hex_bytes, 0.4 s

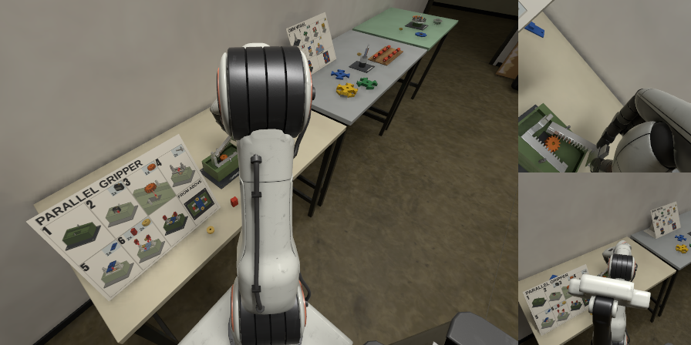R -104 591 742, 13 98 18, -79 -1 62, 3, tips 21 49 176, 24 83 178, 9 64 89, -15 61 80, -31 59 72. Base. Camera 756, 0 74 67, 100 0 0

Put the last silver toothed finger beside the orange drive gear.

80D7FD82F7FC81C819FFF800800800800800800800800800800800800800800800800800800
